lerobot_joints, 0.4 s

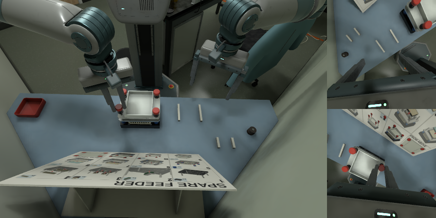R joints 103 17 -101 92 -78 83 -129, 610 -23 131, 0 0 -100, 38 -93 0, 24. L joints 94 56 -87 119 -85 95 -145, 521 296 128, 0 0 -100, -46 -89 0, 128. Torso joints 624. Base. Camera 921 121 578, -56 1 -83, -1 100 2
{"right_j1.pos": 102.9, "right_j2.pos": 17.2, "right_j3.pos": -100.6, "right_j4.pos": 92.5, "right_j5.pos": -78.0, "right_j6.pos": 82.8, "right_j7.pos": -128.8, "right_grip.pos": 18, "left_j1.pos": 93.9, "left_j2.pos": 56.4, "left_j3.pos": -86.7, "left_j4.pos": 118.8, "left_j5.pos": -84.9, "left_j6.pos": 94.6, "left_j7.pos": -144.8, "left_grip.pos": 100, "t1.pos": 623.7, "forward.pos": 0.0, "left.pos": 0.0, "turn_left.pos": 0.0}

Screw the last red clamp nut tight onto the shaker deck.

{"right_j1.pos": 102.8, "right_j2.pos": 17.5, "right_j3.pos": -100.7, "right_j4.pos": 92.9, "right_j5.pos": -78.2, "right_j6.pos": 82.6, "right_j7.pos": -128.6, "right_grip.pos": 0, "left_j1.pos": 93.9, "left_j2.pos": 56.4, "left_j3.pos": -86.7, "left_j4.pos": 118.8, "left_j5.pos": -84.9, "left_j6.pos": 94.6, "left_j7.pos": -144.7, "left_grip.pos": 100, "t1.pos": 623.7, "forward.pos": 0.0, "left.pos": 0.0, "turn_left.pos": 0.0}
